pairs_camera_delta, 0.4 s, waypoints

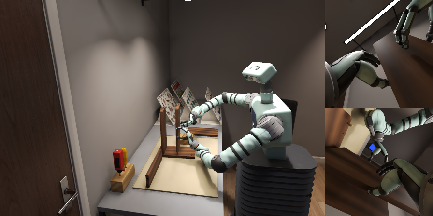R 133 118 1636, -93 33 -19, 26 18 -95, 48, tips 12 7 105, 18 68 105, 4 68 105. L 102 163 1534, -91 -16 38, 0 92 39, 50, tips 12 -8 105, 18 -70 105, 4 -70 105. Base. Camera 821, -4 -95 -31

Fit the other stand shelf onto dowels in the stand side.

R: position x=+1 y=+5 z=-6 rotation rx=-0.3 ry=-1.1 rz=-0.2 grip=-15 thumb thumb_x=-1 thumb_y=+29 thumb_z=-5 index index_x=+0 index_y=+1 index_z=+0 middle middle_x=+0 middle_y=+0 middle_z=+0 | L: position x=+2 y=+0 z=+6 rotation rx=-0.4 ry=+0.6 rz=+0.3 grip=-1 thumb thumb_x=+7 thumb_y=+0 thumb_z=+0 index index_x=+5 index_y=+1 index_z=+1 | base forward=+0 left=+0 turn_left=+0.0
